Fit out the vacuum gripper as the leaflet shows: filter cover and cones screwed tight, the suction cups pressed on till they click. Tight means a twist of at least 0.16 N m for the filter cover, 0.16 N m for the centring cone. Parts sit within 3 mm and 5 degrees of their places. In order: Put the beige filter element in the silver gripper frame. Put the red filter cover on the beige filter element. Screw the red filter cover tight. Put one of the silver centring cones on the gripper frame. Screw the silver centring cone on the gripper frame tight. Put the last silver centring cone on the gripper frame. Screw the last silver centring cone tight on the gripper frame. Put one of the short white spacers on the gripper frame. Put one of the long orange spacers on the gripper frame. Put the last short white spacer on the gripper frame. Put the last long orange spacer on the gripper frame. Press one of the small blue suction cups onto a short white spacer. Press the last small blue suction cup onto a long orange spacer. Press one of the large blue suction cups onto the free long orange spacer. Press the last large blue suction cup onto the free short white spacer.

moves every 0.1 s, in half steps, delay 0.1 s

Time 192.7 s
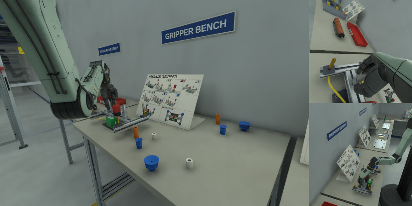C515 R428563476500600495492505600031t519531649i530581650m508581650r487549578e437525362

R500502500500436502500
R500502500500436502500r500500501
R500500500498436500500
R500500502498434500500
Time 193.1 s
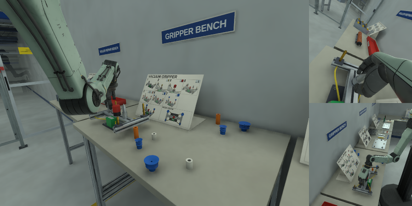C515 R427564477502600496446504584031t519531649i530581650m508581650r487549579e442522369

R500500500498434502500
R500500500498436502500
R500500500498436500500
R500500500498436500500
